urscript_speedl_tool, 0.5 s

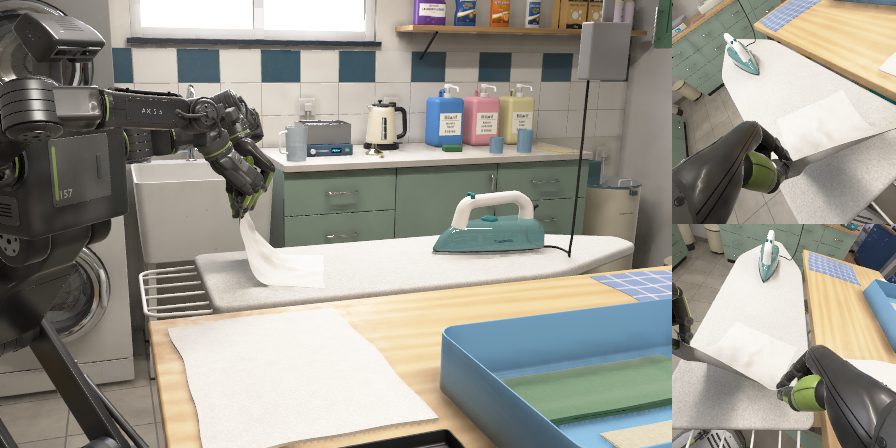R -196 307 1345, -21 93 30, 97 23 -2, 0, tips 10 44 124, 16 52 126, 7 45 63, -10 43 56, -22 42 51. L -194 318 1530, -21 95 -22, -97 -24 -11, 0, tips 10 -45 121, 20 -49 123, 7 -45 63, -10 -43 56, -22 -42 51. Camera 462, 0 24 97, 100 -1 0

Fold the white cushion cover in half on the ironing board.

speedl(in_tool([-0.027, 0.079, 0.084, 0.02, 0.01, 0.00]), a=5) # right
rq_move(255) # right
set_thumb([0.000, 0.000, 0.000]) # right
set_index([0.000, 0.000, 0.000]) # right
set_middle([0.000, 0.000, 0.000]) # right
set_ring([0.000, 0.000, 0.000]) # right
set_little([0.000, 0.000, 0.000]) # right
speedl(in_tool([-0.011, -0.073, 0.085, -0.03, 0.00, 0.01]), a=5) # left
rq_move(255) # left
set_thumb([0.000, 0.000, 0.000]) # left
set_index([0.000, 0.000, 0.000]) # left
set_middle([0.000, 0.000, 0.000]) # left
set_ring([0.000, 0.000, 0.000]) # left
set_little([0.000, 0.000, 0.000]) # left
